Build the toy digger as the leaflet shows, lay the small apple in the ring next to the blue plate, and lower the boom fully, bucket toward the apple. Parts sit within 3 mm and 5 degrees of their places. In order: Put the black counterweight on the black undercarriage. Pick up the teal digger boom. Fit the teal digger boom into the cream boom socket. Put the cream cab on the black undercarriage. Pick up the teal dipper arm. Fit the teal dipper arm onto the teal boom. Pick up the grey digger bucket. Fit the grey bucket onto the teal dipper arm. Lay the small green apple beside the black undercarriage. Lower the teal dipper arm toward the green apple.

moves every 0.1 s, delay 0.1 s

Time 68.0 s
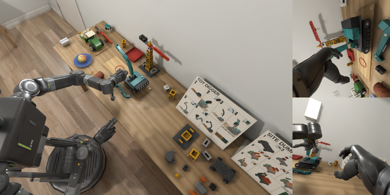C561 R449738341541549577558421520054t515512624i524582626m506581626r490540566l479539559e398740222 L447737437471554579405493469076t515499625i524408626m506408625r490460566l479461559e373734431

L468484544493509499500
L471484545494508499500
L473484545494507499500
L476485542494507499500e452481514
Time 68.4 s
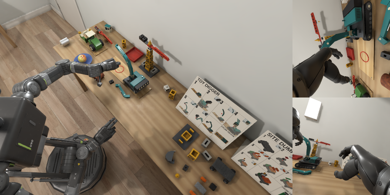C561 R449738341541549577558421520054t515512624i524582626m506581626r490540566l479539559e398740222 L435732456482561577402492483076t515499625i524408626m506408625r490460566l479461559e350723444

L477486542495508499500e461500502
L475487543495508499500
L473487546494509499500
L471488549493510499500
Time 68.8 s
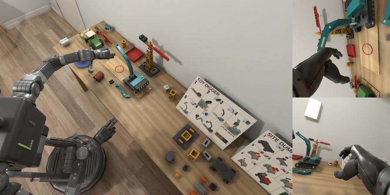C561 R449738341541549577558421520054t515512624i524582626m506581626r490540566l479539559e399740222 L426727473491568573400493495076t515499625i524408626m506408625r490460566l479461559e336726443

L471491548492512499500
L471494546492514499500
L474499538491516500500
L477504529491516500500
